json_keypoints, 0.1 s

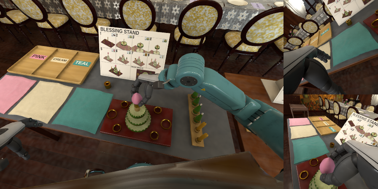R 374 -28 221, -25 45 -85, 93 35 -9, 33, tips 15 19 124, 21 69 125, 4 65 126. L 295 379 144, 0 0 -100, -100 0 0, 96, tips 15 12 123, 21 -106 124, 4 -106 125. Base. Head -8 55. Camera 121 -10 609, 57 -8 -82, -14 -99 0
{"right": {"points": [404.4, -83.0, 323.1, 349.2, -37.7, 223.1, 398.8, -19.1, 218.2], "thumb": [15.4, 18.9, 124.2], "index": [21.4, 68.7, 125.1], "middle": [4.4, 65.4, 125.7]}, "left": {"points": [294.9, 378.8, 264.3, 236.9, 378.8, 144.3, 352.9, 378.8, 144.3], "thumb": [15.1, 11.9, 123.1], "index": [21.2, -105.6, 124.3], "middle": [4.1, -106.2, 125.3]}, "base": [0.0, 0.0, 0.000], "head": [-0.139, 0.961]}

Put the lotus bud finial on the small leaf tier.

{"right": {"points": [404.3, -83.0, 317.1, 356.4, -35.0, 216.3, 391.6, -21.8, 213.0], "thumb": [16.7, 31.0, 122.1], "index": [20.9, 60.8, 123.1], "middle": [4.7, 61.1, 123.6]}, "base": [0.1, 0.0, 0.000]}
